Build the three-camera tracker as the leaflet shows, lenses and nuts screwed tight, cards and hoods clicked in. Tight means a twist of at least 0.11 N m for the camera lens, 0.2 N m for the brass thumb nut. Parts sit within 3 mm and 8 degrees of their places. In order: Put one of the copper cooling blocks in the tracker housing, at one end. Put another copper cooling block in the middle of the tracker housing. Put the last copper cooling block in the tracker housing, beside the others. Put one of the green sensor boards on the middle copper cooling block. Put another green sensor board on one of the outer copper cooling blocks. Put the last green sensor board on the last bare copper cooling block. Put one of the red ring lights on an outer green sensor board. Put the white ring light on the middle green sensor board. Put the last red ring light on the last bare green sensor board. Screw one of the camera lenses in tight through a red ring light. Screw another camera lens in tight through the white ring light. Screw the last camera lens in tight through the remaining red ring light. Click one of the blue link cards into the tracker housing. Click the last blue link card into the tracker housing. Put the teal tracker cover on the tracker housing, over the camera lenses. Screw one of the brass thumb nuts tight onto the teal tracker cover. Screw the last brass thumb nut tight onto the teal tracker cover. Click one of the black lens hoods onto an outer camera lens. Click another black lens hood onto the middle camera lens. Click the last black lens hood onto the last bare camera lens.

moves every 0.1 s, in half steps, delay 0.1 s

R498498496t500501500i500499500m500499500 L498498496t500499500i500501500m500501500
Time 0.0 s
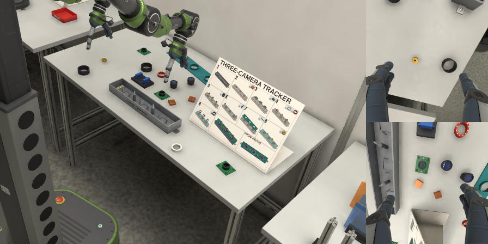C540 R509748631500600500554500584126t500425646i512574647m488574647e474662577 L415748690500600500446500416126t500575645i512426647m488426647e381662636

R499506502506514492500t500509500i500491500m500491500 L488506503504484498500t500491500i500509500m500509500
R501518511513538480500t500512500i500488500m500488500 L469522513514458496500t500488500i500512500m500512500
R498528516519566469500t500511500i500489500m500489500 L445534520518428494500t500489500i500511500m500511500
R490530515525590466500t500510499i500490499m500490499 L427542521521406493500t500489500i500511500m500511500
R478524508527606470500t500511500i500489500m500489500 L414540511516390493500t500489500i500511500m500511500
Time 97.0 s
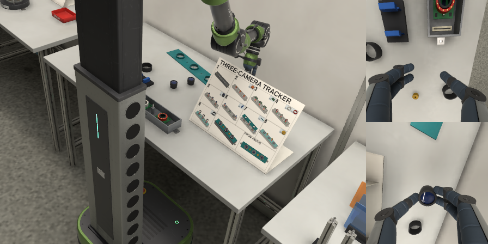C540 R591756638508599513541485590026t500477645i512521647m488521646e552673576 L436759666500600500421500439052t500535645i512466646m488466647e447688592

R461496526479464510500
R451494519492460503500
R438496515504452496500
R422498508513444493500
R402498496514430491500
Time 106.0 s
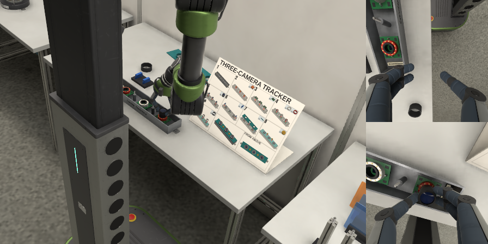C540 R497769587501600498590499457027t500477645i512520646m488521646e515688498 L427759622500600500420500440052t500535645i512466646m488466647e437688548

R497500497506604503500
R499500499504568501500
hold
hold
hold
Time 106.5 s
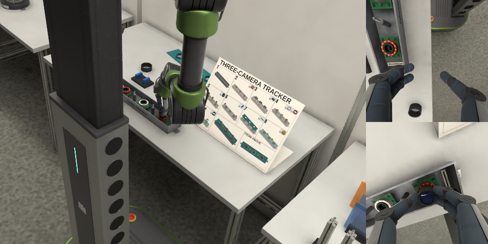C540 R497769587499600500545500411027t500477645i512520646m488521646e515689489 L427759622500600500420500440052t500535645i512466646m488466647e437688548

hold
hold
Rt500505499i500496499m500497499
R499500499500498500500t500499500i500499500m500499500
R499500499500494500500t500498500i500501500m500501500
R499500499500486500500t500497500i500503500m500503500
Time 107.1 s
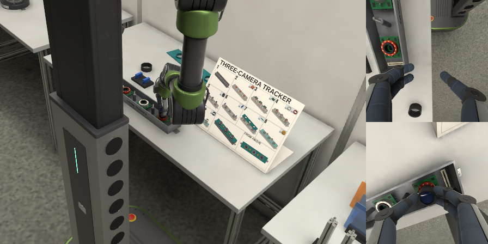C540 R497769587500600500544500410028t500475645i512521647m488521646e515689489 L427759622500600500420500440052t500535645i512466646m488466647e437688548

R499498499500462500500t500497500i500504500m500504500
R500498500500432500500t500497500m500504500
R500496497500398500500t500499500i500504500m500503500
R500496500501372501500t500499500m500502500
R497496500501358501500
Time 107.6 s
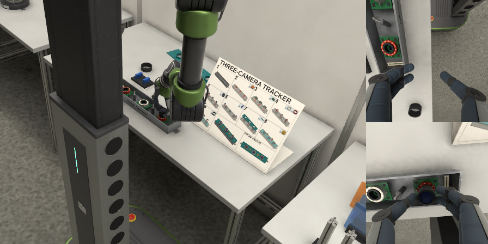C540 R497769587501600499577499436037t500472645i512526647m488526646e515689492 L427759622500600500420500440052t500535645i512466646m488466647e437688548

R497496500503352503500m500501500
R497496500500350503500
R499496499499348501500
R500496497499348501500
R501498496497350500500
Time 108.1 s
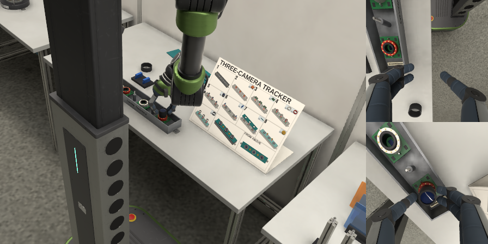C540 R497769587501600501597499525038t500471646i512527647m488527646e515686508 L427759622500600500420500440052t500535645i512466646m488466647e437688548

R501498496497350500500
R501496496497350497500
R501496496497350497500
R501496496497350497500
R500498497497350497500
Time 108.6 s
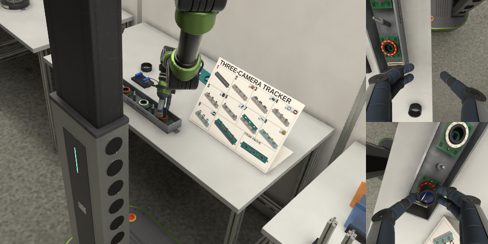C540 R497769587499600502514499599038t500471646i512527647m488527646e511681523 L427759622500600500420500440052t500535645i512466646m488466647e437688548

R501498496499348496500
R501498499500348497500
R503498497500348497500
R503498497500350497500
R501498499500350497500
